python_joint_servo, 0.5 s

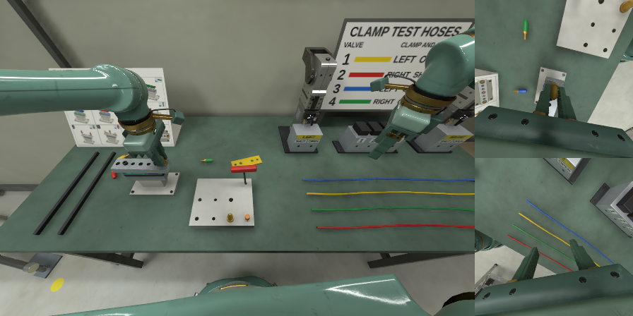R joints 110 80 -92 114 -126 121 -50, 400 -404 201, 0 -1 -100, 69 -72 0, 61. L joints 115 41 -111 110 126 -92 -3, 457 185 147, 0 0 -100, -100 10 0, 15. Torso joints 321. Base. Camera 148 -8 502, 64 -6 -77, -9 -100 0
right.servo_j([1.916, 1.388, -1.612, 1.997, -2.200, 2.120, -0.879])
right.gripper.move(0.061)
left.servo_j([2.002, 0.724, -1.933, 1.919, 2.202, -1.610, -0.048])
left.gripper.move(0.015)
torso.move(0.321)
base.move(0.000, 0.000, 0.000)

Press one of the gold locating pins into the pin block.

right.servo_j([1.918, 1.386, -1.611, 1.995, -2.200, 2.123, -0.881])
left.servo_j([1.988, 0.723, -1.935, 1.917, 2.191, -1.602, -0.051])
left.gripper.move(0.000)
